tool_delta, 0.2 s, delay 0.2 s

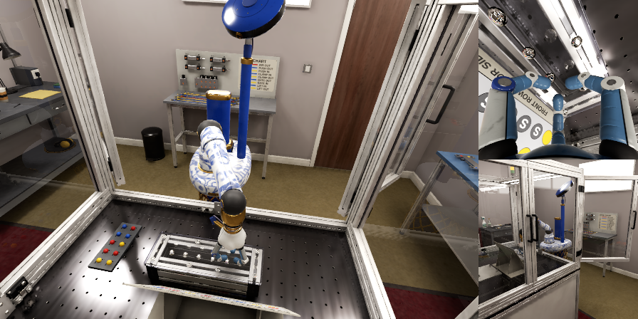R 7 724 530, 0 100 0, 95 0 30, 26, tips 0 -21 132, 18 10 132, -18 10 132. Base. Camera 1682, 3 52 85, 100 -5 0

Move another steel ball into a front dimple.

R497485520500500500501t500500500i500501500m500500500 B500500500
